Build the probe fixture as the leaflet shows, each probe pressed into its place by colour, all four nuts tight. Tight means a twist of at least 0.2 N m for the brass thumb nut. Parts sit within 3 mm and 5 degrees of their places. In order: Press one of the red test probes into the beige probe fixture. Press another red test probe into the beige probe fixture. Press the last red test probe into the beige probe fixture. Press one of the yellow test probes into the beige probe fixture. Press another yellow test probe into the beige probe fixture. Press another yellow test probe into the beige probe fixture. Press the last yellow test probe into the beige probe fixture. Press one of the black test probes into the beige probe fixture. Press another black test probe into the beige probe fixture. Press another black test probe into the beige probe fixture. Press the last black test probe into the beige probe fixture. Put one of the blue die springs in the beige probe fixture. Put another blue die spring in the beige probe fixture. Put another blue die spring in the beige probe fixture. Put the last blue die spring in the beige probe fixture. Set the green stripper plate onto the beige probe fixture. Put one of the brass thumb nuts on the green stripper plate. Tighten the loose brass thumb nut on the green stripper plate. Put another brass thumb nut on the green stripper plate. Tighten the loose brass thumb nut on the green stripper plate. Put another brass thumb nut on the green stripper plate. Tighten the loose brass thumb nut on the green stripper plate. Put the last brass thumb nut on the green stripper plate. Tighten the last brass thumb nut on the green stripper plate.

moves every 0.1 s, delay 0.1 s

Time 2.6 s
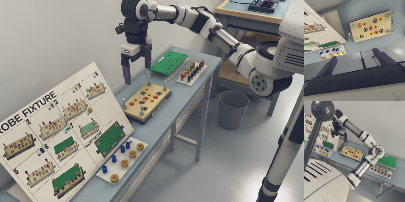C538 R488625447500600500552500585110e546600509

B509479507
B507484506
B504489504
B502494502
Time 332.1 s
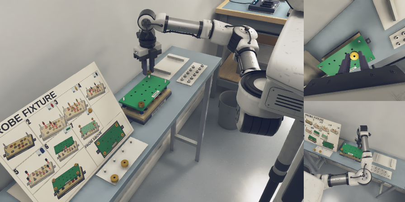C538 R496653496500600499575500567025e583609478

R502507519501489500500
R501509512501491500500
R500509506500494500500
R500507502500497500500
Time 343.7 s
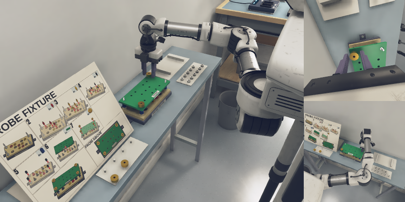C538 R496661501500600500596500471035e583610478

R500500500500445500500
R500499500500444500500
R500500500500444500500
R500500500500444500500
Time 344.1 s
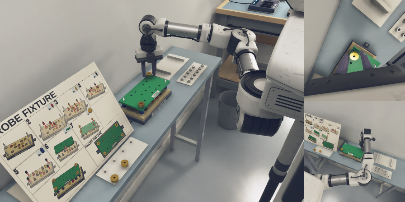C538 R496661501500600500588500547035e583612478

R500500500500448500500
R500499500500456500500
R500499500500470500500
R500500500500485500500
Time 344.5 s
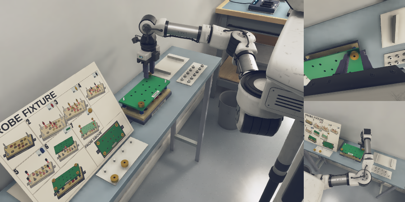C538 R496660501499600500545501589035e583613478

hold
hold
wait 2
R500500500500501500465
hold
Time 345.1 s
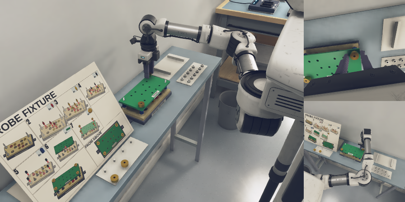C538 R496660501500600500542501591035e583613478

hold
hold
hold
hold
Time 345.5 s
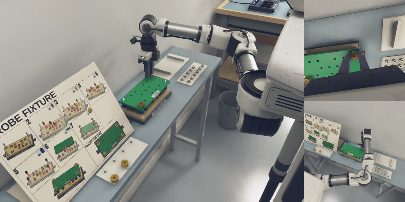C538 R496660501499600500543501591024e583613478

R500500500500504500500
R500500500500512500500
R500500500500525500500
R500500500500539500500
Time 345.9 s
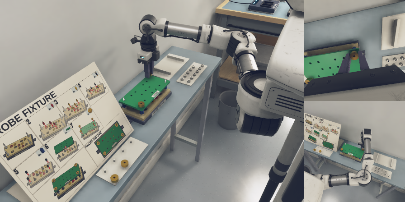C538 R496660501500600500552500585024e583612478

R501500500500549500500e500499500
R501500500500554500500
R501500500500556500500
R501500500500556500500
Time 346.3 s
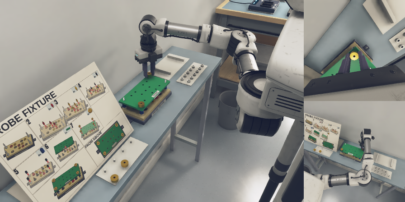C538 R496660501499600500595501532024e583611478

R501500500500556500500
R500500500500556500500
R500500500500556500500
R500500500500556500500
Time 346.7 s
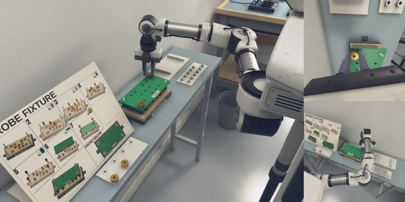C538 R496661501500600501590501456024e583609478

R501500500500556500500
R501500500500556500500
R501500500500556500500
R500501499500556500500
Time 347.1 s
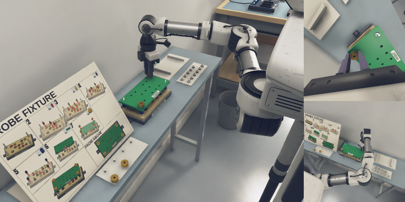C538 R496661501500600501532501405024e583606477

R500501499500555500500
R500501499499555500500
R500501499499556500500e500496499
R500501499500556500500
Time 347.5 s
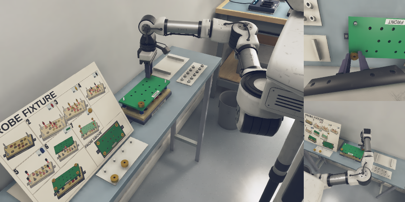C538 R496661501500600500456500410023e583603477

R500501499500556500500
R500500499500556500500
R500500499500556500500
R500500499500556500500
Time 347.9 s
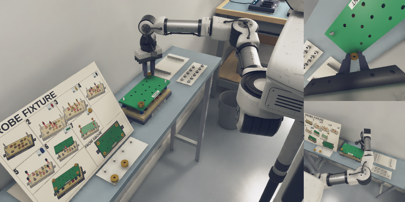C538 R496661501500600500405500468023e582600476

R500500499500556500500
R500500499500555500500
R499500499500555500500
R499500499500556500500
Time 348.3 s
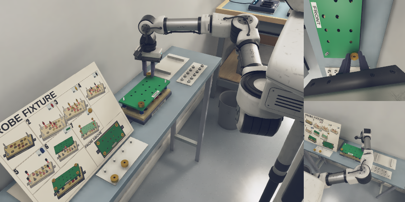C538 R496661501500600500410500544023e582595474

R499500499500555500500
R499500499500554500500e499491497
R499500499500546500500
R500500499500534500500
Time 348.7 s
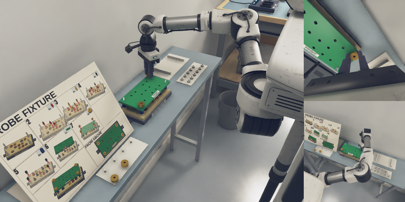C538 R496661501500600500467500594023e581591473

R500500499500520500500
R500500499500509500500
hold
hold
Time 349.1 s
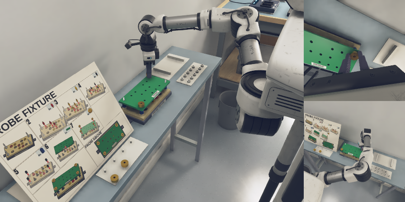C538 R496661501500600500491500600023e581590473

R500500499500500500514
R500500499500500500512
hold
hold
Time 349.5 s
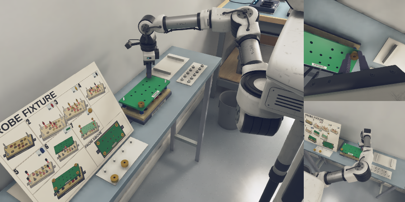C538 R496661501500600500492500600025e581590473

hold
hold
R500500501500498500500
R499500501500492500500
R499500501500484500500
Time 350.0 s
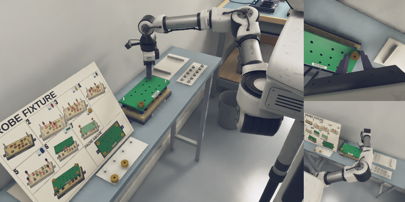C538 R496661501500600500490500599035e581590473

R500500500500475500500
R501500500500467500500
R501500500500457500500
R500500500500449500500
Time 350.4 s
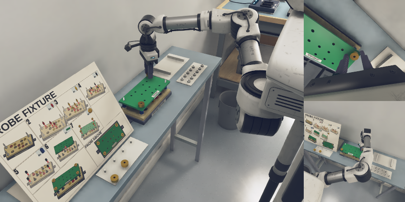C538 R496661501500600500453501588035e581593474

R500500500500445500500
R500501500500444500500
R500500500500444500500
R500501499500444500500
